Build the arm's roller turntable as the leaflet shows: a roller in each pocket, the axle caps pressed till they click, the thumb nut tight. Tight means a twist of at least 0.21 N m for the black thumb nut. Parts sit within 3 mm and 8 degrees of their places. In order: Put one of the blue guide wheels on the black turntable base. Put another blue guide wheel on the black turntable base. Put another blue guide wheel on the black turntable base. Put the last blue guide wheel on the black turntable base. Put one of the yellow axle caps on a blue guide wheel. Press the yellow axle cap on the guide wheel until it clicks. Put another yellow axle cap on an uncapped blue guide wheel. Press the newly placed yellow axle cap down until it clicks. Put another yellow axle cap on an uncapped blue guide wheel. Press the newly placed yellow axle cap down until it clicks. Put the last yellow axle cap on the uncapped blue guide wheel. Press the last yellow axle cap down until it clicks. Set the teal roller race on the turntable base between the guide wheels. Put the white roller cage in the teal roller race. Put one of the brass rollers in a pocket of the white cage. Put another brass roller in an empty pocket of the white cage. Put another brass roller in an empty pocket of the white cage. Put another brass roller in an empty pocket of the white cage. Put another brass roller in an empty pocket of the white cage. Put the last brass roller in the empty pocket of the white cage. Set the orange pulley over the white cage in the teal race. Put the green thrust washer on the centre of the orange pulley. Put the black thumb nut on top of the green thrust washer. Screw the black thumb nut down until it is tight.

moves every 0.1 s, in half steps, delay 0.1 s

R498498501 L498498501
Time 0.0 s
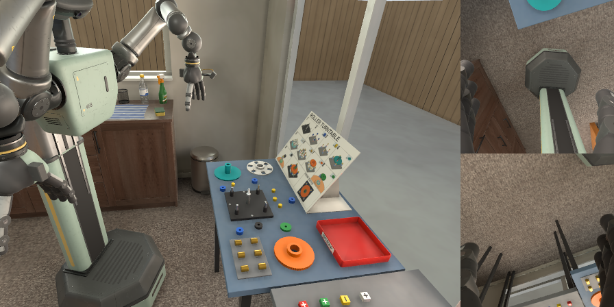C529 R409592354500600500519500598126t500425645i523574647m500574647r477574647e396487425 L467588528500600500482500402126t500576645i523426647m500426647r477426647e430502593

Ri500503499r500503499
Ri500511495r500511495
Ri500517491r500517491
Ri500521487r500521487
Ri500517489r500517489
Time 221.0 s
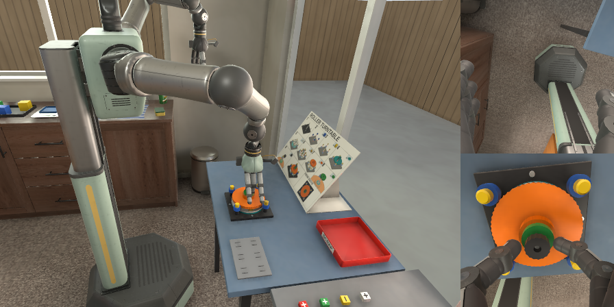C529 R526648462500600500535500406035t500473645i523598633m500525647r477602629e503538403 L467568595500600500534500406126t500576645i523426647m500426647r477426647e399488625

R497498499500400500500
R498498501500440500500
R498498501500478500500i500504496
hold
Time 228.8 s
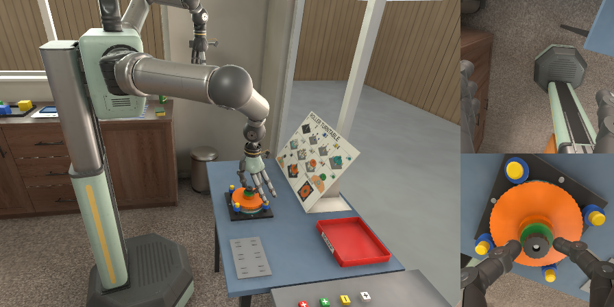C529 R526648462500600500578500438034t500473644i523603629m500525647r477598633e503537403 L467568595500600500534500406126t500576645i523426647m500426647r477426647e399488625

R497498499500498500500
hold
Rm500498500
Rt500504500m500495500
hold
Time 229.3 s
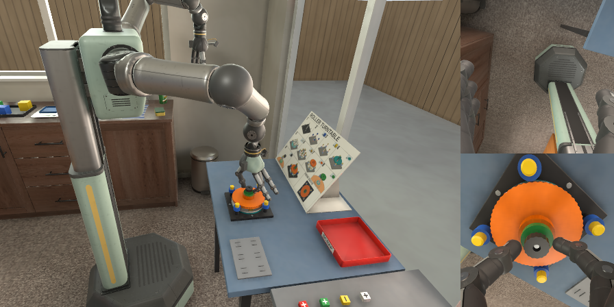C529 R526648462500600500580500441032t500474644i523603629m500523647r477598633e503537403 L467568595500600500534500406126t500576645i523426647m500426647r477426647e399488625

R497500499500502500500m500495500
R497500499500504500500t500504500m500495500
R499498498500510500500t500499501m500499500
R497498499500522500500t500503499m500494498r500504496
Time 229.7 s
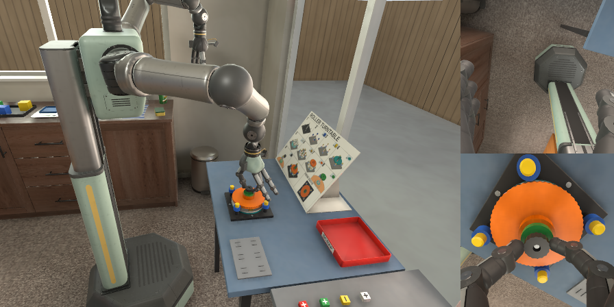C529 R526648462500600500578500438026t500477645i523603629m500520647r477598633e503538403 L467568595500600500534500406126t500576645i523426647m500426647r477426647e399488625

R497500499500556500500t500507498i500496503m500489496r500501499e503502505
R498500501500588500500t500510497i500493506m500486495r500498502
R498498501500602500500r500495504
R497498499499604498500t500509497i500494505m500486495r500495504
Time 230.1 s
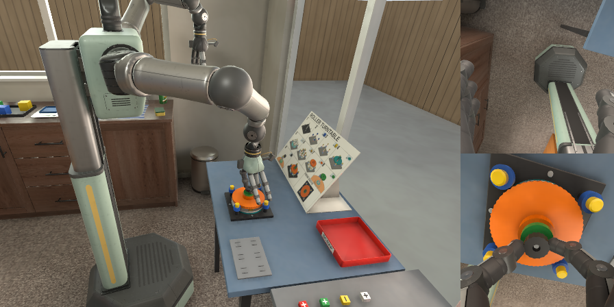C529 R526648462499600500532500405023t500478644i523597634m500519646r477595636e503539402 L467568595500600500534500406126t500576645i523426647m500426647r477426647e399488625

R497498499499606498500i500494505r500495503
R498498501499604498500i500493505r500496503e502508499
R498498501500604500500
R498498501500606500500r500496502
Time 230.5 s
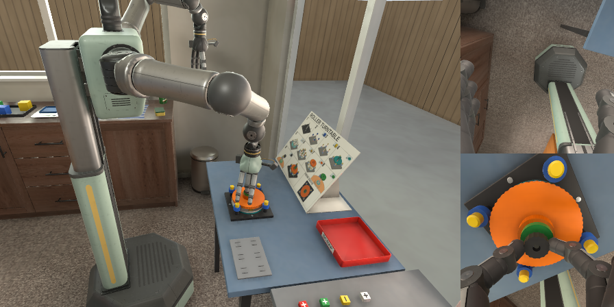C529 R525648462500600500454500411023t500478644i523590639m500519646r477590639e502542401 L467568595500600500534500406126t500576645i523426647m500426647r477426647e399488625

R497498499502606499500i500497502r500499501
R497498499499604498500e499506498
R498498501499604498500i500497502r500497501
R498498501500604500500r500498501
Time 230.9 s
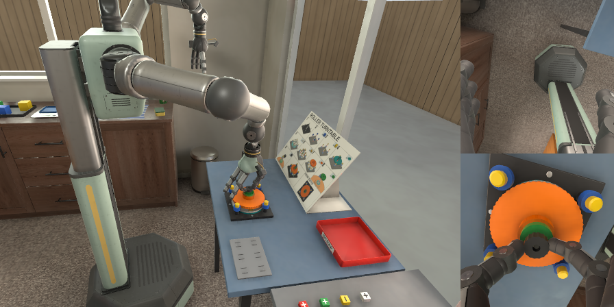C529 R525648462500600500404500471023t500478644i523588641m500519646r477588641e502544400 L467568595500600500534500406126t500576645i523426647m500426647r477426647e399488625

R500498500500604500500
R499498498500604500500i500500499r500496502
R498498501499606498500e501506502
R498498501499606498500i500499500r500496502
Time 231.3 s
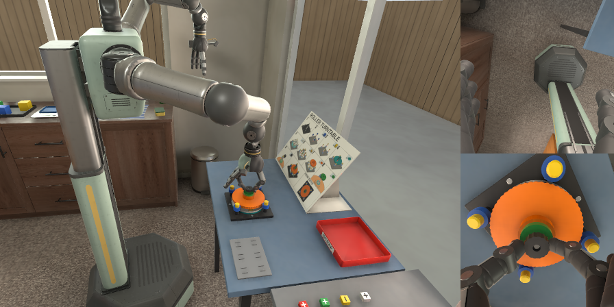C529 R525648462500600500412500548023t500478644i523586642m500519646r477583643e501547400 L467568595500600500534500406126t500576645i523426647m500426647r477426647e399488625

R499498498500604500500i500495503r500497501
R499498498500604500500i500493503r500497501
R499498498499606498500e501506502
R499498498499606498500i500497501r500497501
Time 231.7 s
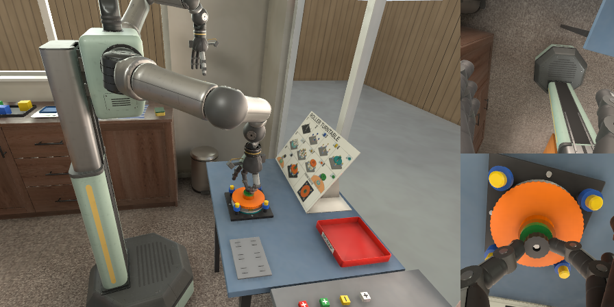C529 R526649462500600500473500596023t500478644i523579644m500519646r477580644e501549399 L467568595500600500534500406126t500576645i523426647m500426647r477426647e399488625

R499498498500604500500i500498501
R499498498500606500500
R499498498499604498500e501504502
R497498499499604498500
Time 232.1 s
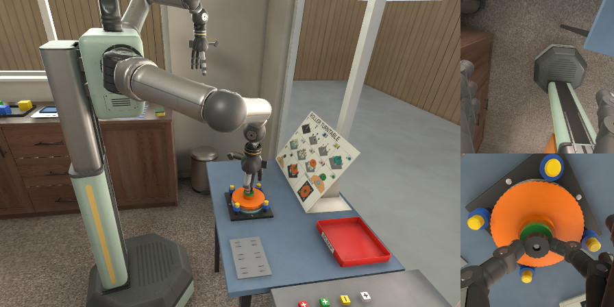C529 R526649462500600500550500587023t500478644i523578645m500519646r477578645e500551399 L467568595500600500534500406126t500576645i523426647m500426647r477426647e399488625

R497498499500606500500
R499498498502604499500
R497498499499604498500e501504502
R497498499499596498500
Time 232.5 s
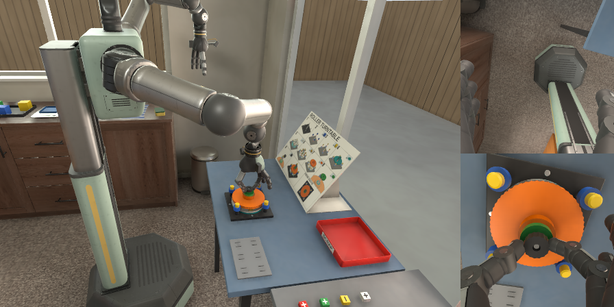C529 R526649462500600500597500525023t500478644i523578645m500519646r477578645e500552399 L467568595500600500534500406126t500576645i523426647m500426647r477426647e399488625

R497498499500562500500
hold
hold
hold
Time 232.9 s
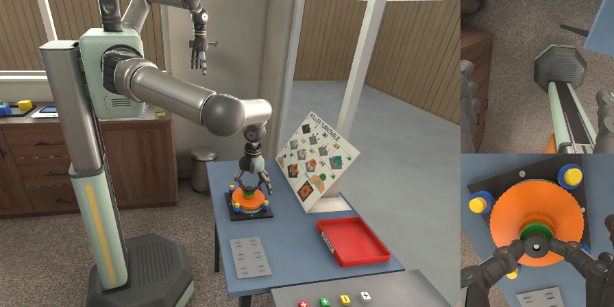C529 R526649462500600500600500498023t500478644i523578645m500519646r477578645e500553398 L467568595500600500534500406126t500576645i523426647m500426647r477426647e399488625

Rt500504499m500493498
Rt500499500m500499500
Rm500501500
R497498499500492500500
R497500499500456500500t500499500m500501500
R499500498500416500500
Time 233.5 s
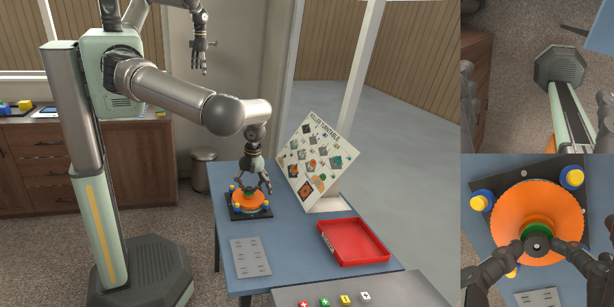C529 R526649462500600500599500512026t500477645i523578645m500521647r477578645e500553398 L467568595500600500534500406126t500576645i523426647m500426647r477426647e399488625

R498498501500398500500t500497500m500503500
R498498501500394500500t500498500e504488505
R498498501500394500500
R498498501500394500500i500508496m500502500r500508496
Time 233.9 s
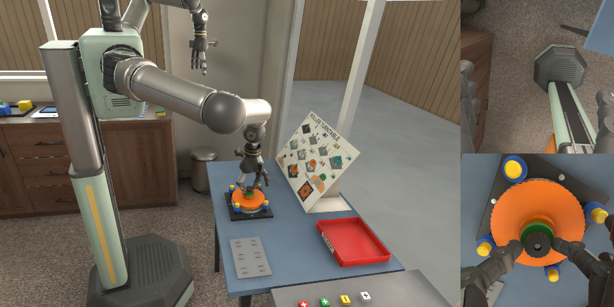C529 R526649462500600500561500580031t500475645i523578645m500523647r477578645e500551399 L467568595500600500534500406126t500576645i523426647m500426647r477426647e399488625

R498498501501394502500t500499500i500514492r500514493
R500498500501394502500i500516490r500514492e505488506
R500498500500394500500i500513491r500513491
R497498499500394500500i500510493r500512491
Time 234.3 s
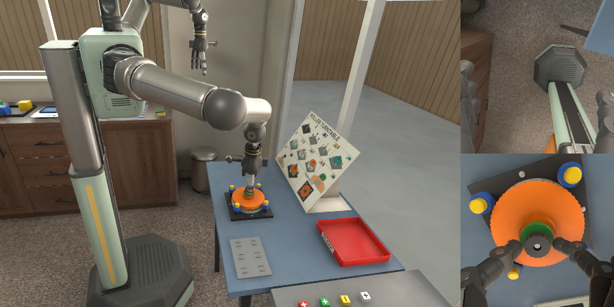C529 R526649462500600500485500599033t500474645i523593636m500525647r477592637e501549399 L467568595500600500534500406126t500576645i523426647m500426647r477426647e399488625

R497498499500394500500
R497498499500394500500i500505497e506488508
R498498501500394500500i500504497r500503497
R498498501500394500500i500503497
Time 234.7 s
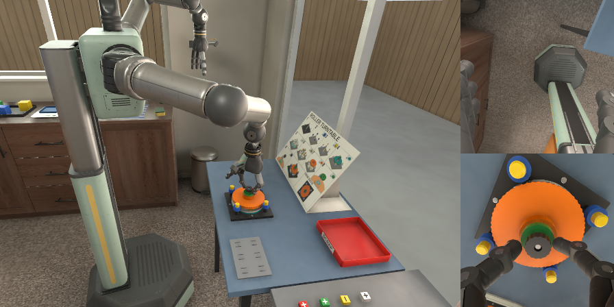C529 R526649462500600500418500557033t500474645i523601630m500525647r477601630e501547400 L467568595500600500534500406126t500576645i523426647m500426647r477426647e399488625

R497498499500394500500
R497498499500394500500i500503497e506484508
R497498499500394500500i500502498
R498498501500394500500
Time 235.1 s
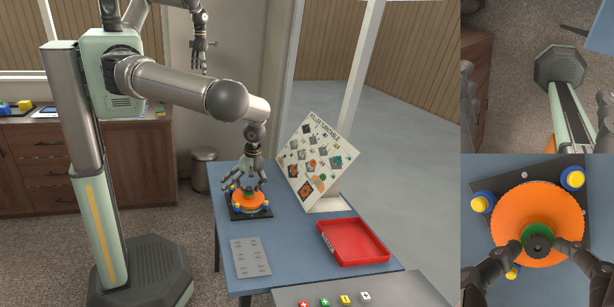C529 R526649462500600500402500480033t500474645i523599632m500525647r477602629e502544401 L467568595500600500534500406126t500576645i523426647m500426647r477426647e399488625

R498498501500394500500
R500498500500394500500
R499498498500394500500i500502498e505488506
R497500499500394500500i500505496
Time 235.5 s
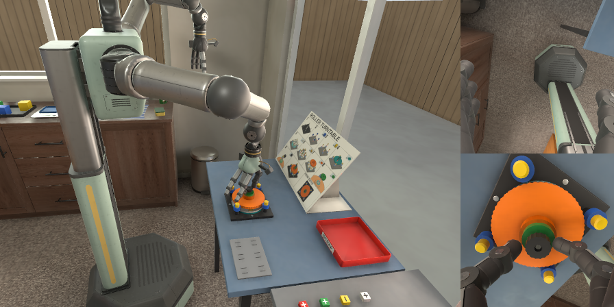C529 R526649462500600500446500416033t500474645i523597634m500525647r477602629e502542401 L467568595500600500534500406126t500576645i523426647m500426647r477426647e399488625

R498498501500392500500
R497498499500394500500e504486509
R497498499500394500500
R498498501500392500500i500502498
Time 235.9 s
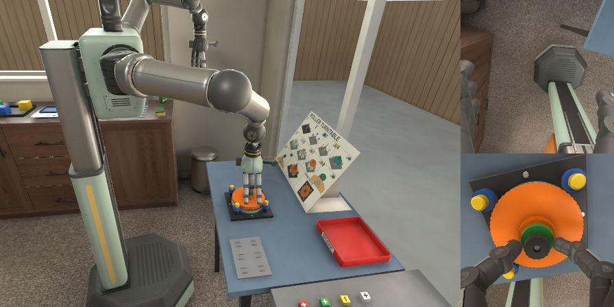C529 R526649462500600500525500403033t500474645i523601631m500525647r477602629e503539402 L467568595500600500534500406126t500576645i523426647m500426647r477426647e399488625

R498498501500394500500
R497498499500402500500
R497498499500438500500i500503498
hold
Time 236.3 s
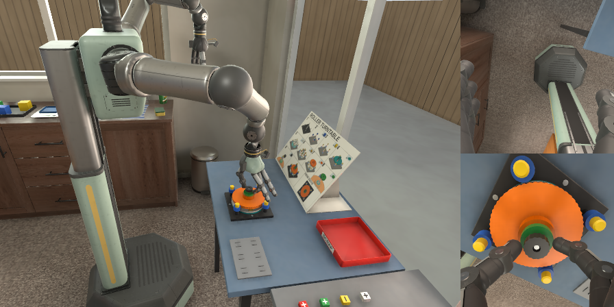C529 R526649462500600500579500439033t500474645i523601631m500525647r477602629e503538403 L467568595500600500534500406126t500576645i523426647m500426647r477426647e399488625

Ri500502498
R498498501500500500500
hold
Rt500501500m500498500
Rt500504500m500495500
Rm500495500
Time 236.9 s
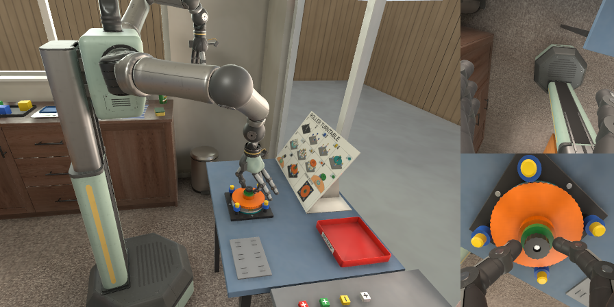C529 R526649462500600500580500440032t500474645i523603629m500524647r477602629e503538403 L467568595500600500534500406126t500576645i523426647m500426647r477426647e399488625

R497498499500502500500t500504500m500495500e503494507
R497498499500504500500t500504500m500495500
R499498498500510500500t500503499i500499501m500494498
R499498498500522500500t500511496i500495504m500482492r500498502
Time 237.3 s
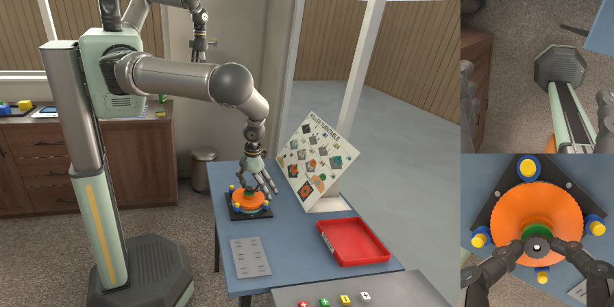C529 R526648462500600500579500438025t500477645i523603629m500520647r477602629e503537404 L467568595500600500534500406126t500576645i523426647m500426647r477426647e399488625

R497498499500558500500t500518492i500494505m500472486r500496503
R497498499500592500500t500520491i500494505m500470485r500494505
R496496500500608500500t500520492i500494505r500494505
R496496500499610498500i500494505r500494505e499510498
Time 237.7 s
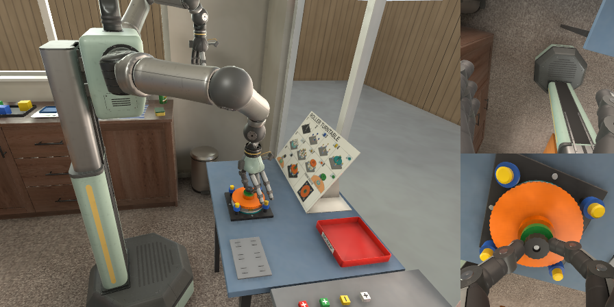C529 R526649462500600500538500408022t500479644i523597634m500518646r477598632e503540402 L467568595500600500534500406126t500576645i523426647m500426647r477426647e399488625

R496496502499610498500i500493505r500493505
R496496502500610500500i500493504r500493504
R496496502502610499500i500494504m500470485r500493504
R496496502501610497500i500493504r500493504e499508498
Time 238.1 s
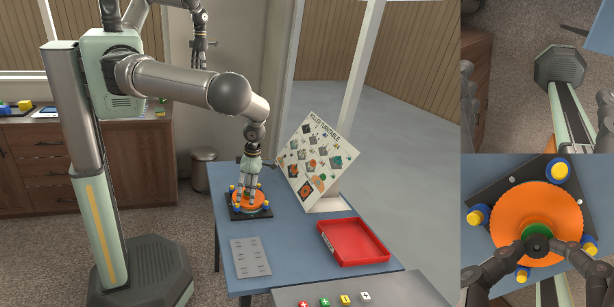C529 R526649462500600500457500410021t500479644i523589640m500518646r477590638e502543401 L467568595500600500534500406126t500576645i523426647m500426647r477426647e399488625

R496496502500610500500i500493504
R497498504500610500500i500496502r500495503
R499496503500610500500i500497502r500496503
R499496503499610498500i500497501r500496503e500510500
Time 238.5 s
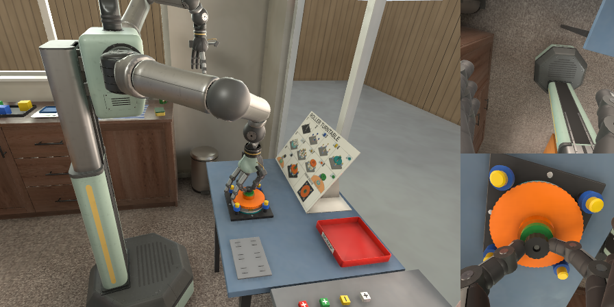C529 R525649462500600500404500470021t500479644i523583643m500518646r477584642e501545400 L467568595500600500534500406126t500576645i523426647m500426647r477426647e399488625

R499496503499612498500r500495503
R499496503502608499500e501506502
R499498503502608499500i500498501
R499496503499610498500
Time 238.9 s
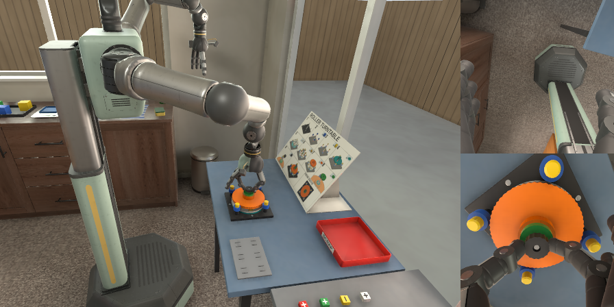C529 R525649462500600500414500551021t500479644i523580644m500518646r477579645e501547400 L467568595500600500534500406126t500576645i523426647m500426647r477426647e399488625

R501496502499612498500
R501498502500610500500e502506504
R501496502502610499500
R500496500499608498500
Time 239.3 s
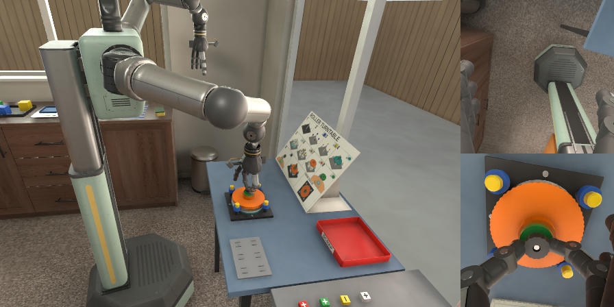C529 R525649462499600500480500598021t500479644i523578645m500518646r477579645e501549399 L467568595500600500534500406126t500576645i523426647m500426647r477426647e399488625

R500498500499588498500
R500496500499564498500
R500496500500554500500
R500498500500552500500
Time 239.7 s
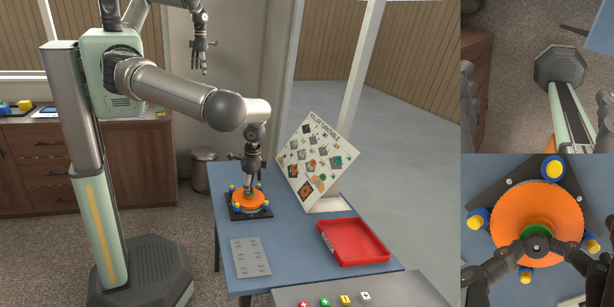C529 R526649462500600500540500592021t500479644i523578645m500518646r477579645e500551399 L467568595500600500534500406126t500576645i523426647m500426647r477426647e399488625

R500496500499552498500t500518493i500499500m500473488r500499500e500500500
R500496500499552498500t500520492m500471486
R500498500500552500500
R499496498500552500500
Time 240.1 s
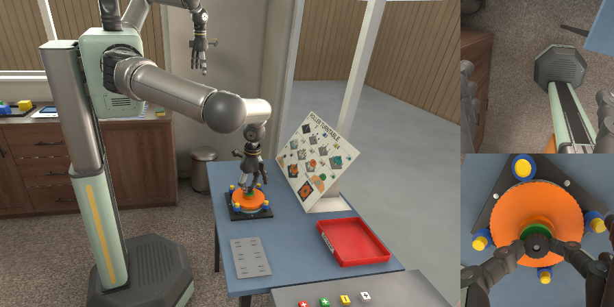C529 R526649462500600500572500569021t500479644i523577645m500518646r477578645e500552399 L467568595500600500534500406126t500576645i523426647m500426647r477426647e399488625

R499496498500554500500
R499498498499552498500t500518493m500474488e500500500
R499496498499552498500t500519492m500472487
R499496498500552500500t500520492m500471486
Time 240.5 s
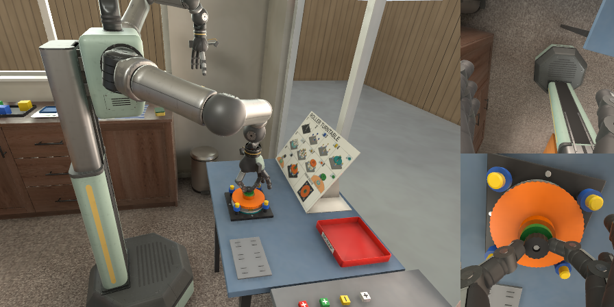C529 R526649462500600500593500536021t500479644i523577645m500518646r477578645e500552399 L467568595500600500534500406126t500576645i523426647m500426647r477426647e399488625

R499498498500554500500
R499496498500550500500
R499496498500532500500
hold
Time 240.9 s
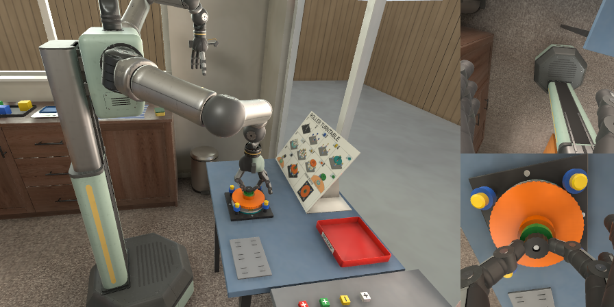C529 R526649462500600500600500500021t500479644i523577645m500518646r477578645e499554399 L467568595500600500534500406126t500576645i523426647m500426647r477426647e399488625

hold
Rt500516494m500478491
Rt500505499m500492498
Rt500499500m500501500
R497498499500494500500
R497498499500458500500t500500499e504494503
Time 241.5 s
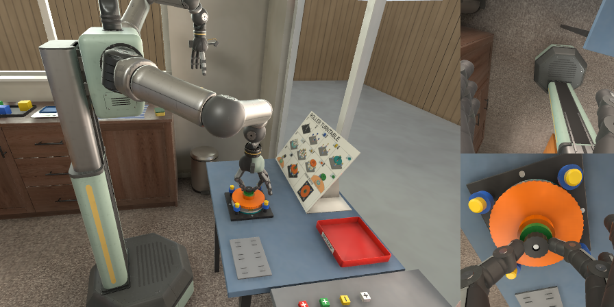C529 R526649462500600500600500499025t500477645i523577645m500519646r477578645e499553398 L467568595500600500534500406126t500576645i523426647m500426647r477426647e399488625

R496498502500418500500t500500499m500501500
R496498502500400500500t500498500m500502500
R496498502500396500500t500497500m500503500e504490505
R498498501500398500500
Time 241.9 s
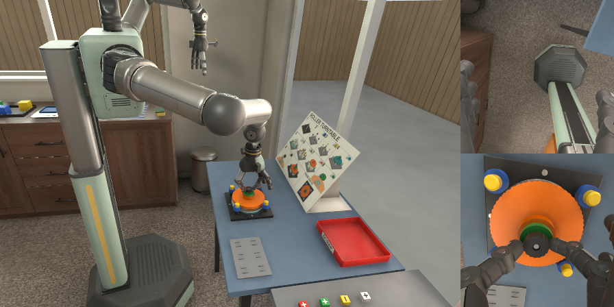C529 R526649462500600500583500556028t500476644i523577645m500521646r477578645e500552399 L467568595500600500534500406126t500576645i523426647m500426647r477426647e399488625

R498498501500398500500t500499500i500505498m500502500r500505498
R497500499500398500500i500515492m500502500r500514492e505488506
R497498499500404500500i500517491m500502500r500517491
R498498501500440500500i500515490r500516490
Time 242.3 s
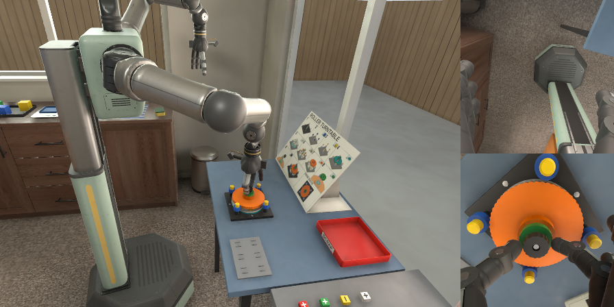C529 R526649462500600500520500598032t500474644i523586641m500523646r477586641e500549399 L467568595500600500534500406126t500576645i523426647m500426647r477426647e399488625

Rt500499500i500511491r500512491
Ri500505496r500505495
Rr500506494
Rt500501500i500507494m500499500r500506495
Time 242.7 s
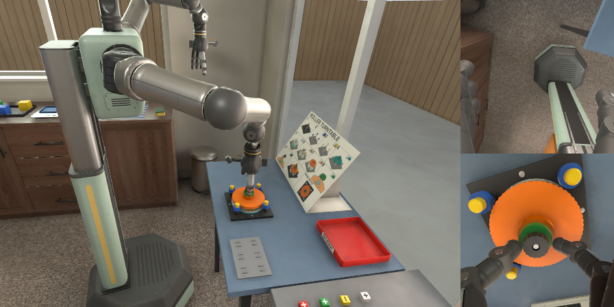C529 R526649462500600500503500600034t500473644i523596635m500525646r477597634e501549399 L467568595500600500534500406126t500576645i523426647m500426647r477426647e399488625

Rt500504500m500495500
R496498500
Rt500504500m500495500
R497498499500502500500t500504500m500495500
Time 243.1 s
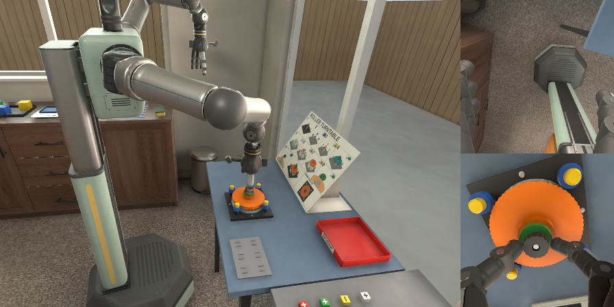C529 R525649462500600500503500600027t500476645i523601631m500521646r477602630e500549399 L467568595500600500534500406126t500576645i523426647m500426647r477426647e399488625

R498498501t500499500m500495500
Rt500503499m500494498
Rt500511496i500499501m500483493r500497502
R497498499500504500500t500520493i500496504m500473487r500494505
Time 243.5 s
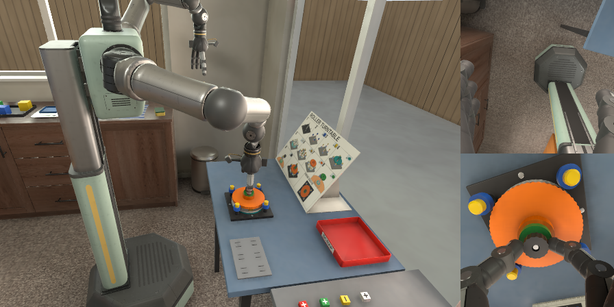C529 R525649462500600500504500600024t500476645i523601631m500518647r477603629e501549399 L467568595500600500534500406126t500576645i523426647m500426647r477426647e399488625

R497498499500518500500t500521492i500493506m500471486r500494505
R497498499500534500500t500521492i500492506m500471486r500494505
R497498499500540500500i500494505r500494505
R498498501500540500500i500494504r500493505
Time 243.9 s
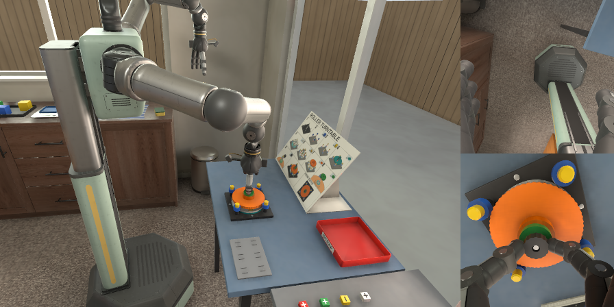C529 R525649462500600500521500598021t500478644i523594637m500517646r477596635e500550399 L467568595500600500534500406126t500576645i523426647m500426647r477426647e399488625

R500498500500530500500i500494504m500470485r500493505
R502498499499520498500
R502498499499516498500i500495503r500496503
R501496497500516500500
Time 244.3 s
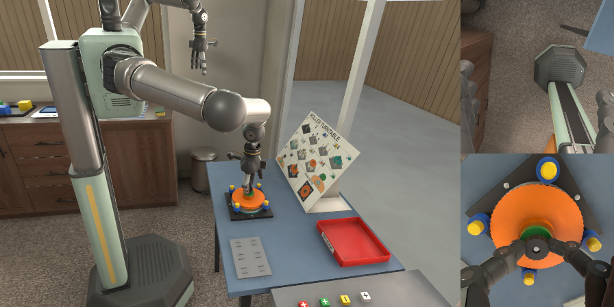C529 R525649462500600500539500592021t500479644i523588641m500517646r477589640e500551399 L467568595500600500534500406126t500576645i523426647m500426647r477426647e399488625

R499498498500516500500r500499500
R499498498500516500500i500497501r500501499
R497498499500514500500
R497498499500500500500i500497501
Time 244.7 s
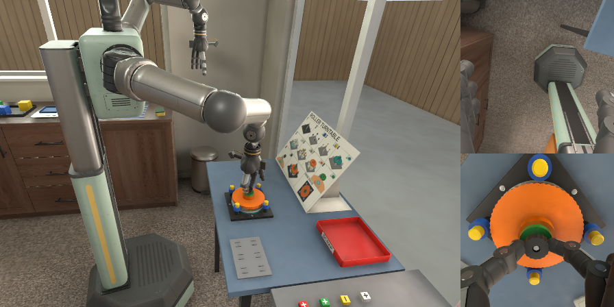C529 R526649462500600500549500587021t500479644i523584643m500517646r477585643e500551399 L467568595500600500534500406126t500576645i523426647m500426647r477426647e399488625

Ri500496502
Ri500495502
hold
hold
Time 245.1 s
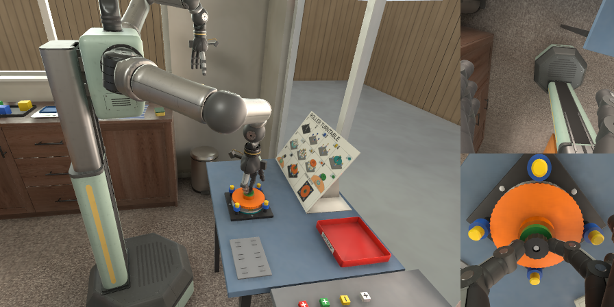C529 R525649462500600500548500588021t500479644i523577645m500517646r477584643e500551399 L467568595500600500534500406126t500576645i523426647m500426647r477426647e399488625

Rt500519492m500472486
Rt500509497m500486495r500502499
Rt500499500i500501500m500499500r500501500
Rm500501500
Rt500499500
Rr500499500
R498496501t500498500i500503498m500501500r500502499
R498476501t500494500i500507496m500506500r500505497e504484503
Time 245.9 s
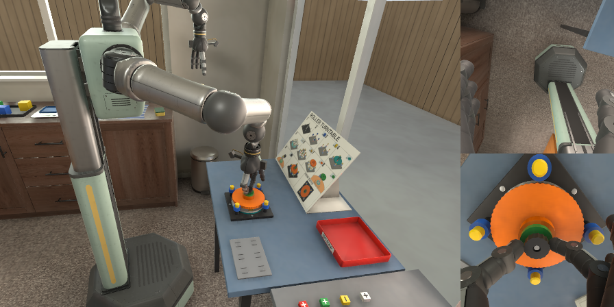C529 R525649462500600500548500588026t500477645i523579645m500520646r477584643e500551399 L467568595500600500534500406126t500576645i523426647m500426647r477426647e399488625

R498452501t500489500i500514492m500511500r500512492e505460502
R498432501t500488500i500517490m500513500r500508494e501446497
R498422501t500488500i500515490m500512500r500511491e501440497
R498432501t500488500i500510492m500511500r500509493e500446500
